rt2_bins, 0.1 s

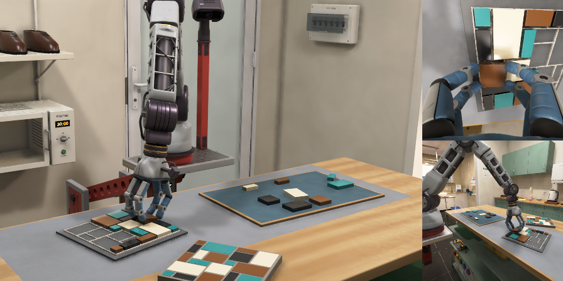R 718 -354 35, 4 -19 -98, 18 -96 19, 40, tips 18 -28 146, 18 28 146, -18 28 146, -18 -28 146. Camera 1945 -1087 570, -77 59 -23, 60 80 2

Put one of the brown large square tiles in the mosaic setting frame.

0 128 128 127 128 128 128 204 128 128 128 128 128 128 128 128 128 128 128 128
